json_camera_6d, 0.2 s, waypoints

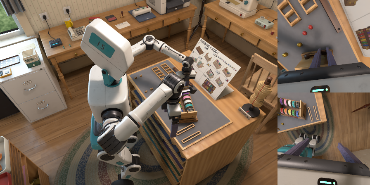R 144 136 932, 6 66 75, 11 74 -66, 128. L 341 -31 1529, 6 66 75, 100 -9 0, 22. Base. Camera 1212, -6 -66 -75
{"right": {"position": [0.144, 0.136, 0.932], "rotation": [0.993, -0.118, 0.027, 0.107, 0.741, -0.663], "gripper": 0.128}, "left": {"position": [0.341, -0.031, 1.529], "rotation": [-0.071, -0.749, 0.658, 0.996, -0.092, 0.002], "gripper": 0.022}, "base": [0.000, 0.000, 0.000]}

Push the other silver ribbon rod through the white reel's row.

{"right": {"position": [0.144, 0.136, 0.932], "rotation": [0.993, -0.118, 0.027, 0.107, 0.741, -0.663], "gripper": 0.128}, "left": {"position": [0.341, -0.031, 1.529], "rotation": [-0.079, -0.749, 0.658, 0.995, -0.099, 0.008], "gripper": 0.000}, "base": [0.000, 0.000, 0.000]}
